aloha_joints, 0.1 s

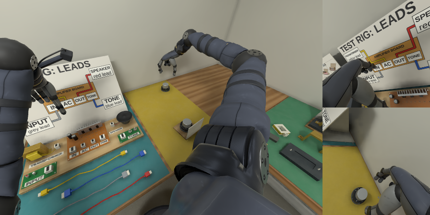R joints -33 99 33 65 119 -62 -39, 502 -631 130, 1 0 -100, 97 25 1, 70, tips 15 4 124, 23 89 125, 7 89 125, -10 40 66, -21 39 60. L joints 71 -16 -36 74 9 -110 41, 604 -87 189, 0 0 -100, -100 0 0, 96, tips 15 12 123, 21 -106 124, 4 -106 125, -13 -107 122, -28 -104 102. Torso joints 564. Camera 102 -65 481, 45 -57 -68, -78 -62 0
[1.243, -0.281, -0.629, 1.287, 0.156, -1.922, 0.722, 1.00, 0.015, 0.012, 0.123, 0.021, -0.106, 0.124, 0.004, -0.106, 0.125, -0.013, -0.107, 0.122, -0.028, -0.104, 0.102, -0.584, 1.728, 0.583, 1.141, 2.082, -1.086, -0.680, 0.73, 0.015, 0.004, 0.124, 0.023, 0.089, 0.125, 0.007, 0.089, 0.125, -0.010, 0.040, 0.066, -0.021, 0.039, 0.060, 0.564]

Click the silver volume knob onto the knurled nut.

[1.243, -0.281, -0.630, 1.287, 0.156, -1.922, 0.722, 1.00, 0.015, 0.012, 0.123, 0.021, -0.106, 0.124, 0.004, -0.106, 0.125, -0.013, -0.107, 0.122, -0.028, -0.104, 0.102, -0.466, 1.694, 0.592, 1.168, 1.977, -1.183, -0.613, 0.73, 0.015, 0.004, 0.124, 0.023, 0.089, 0.125, 0.007, 0.089, 0.125, -0.010, 0.040, 0.066, -0.021, 0.039, 0.060, 0.564]
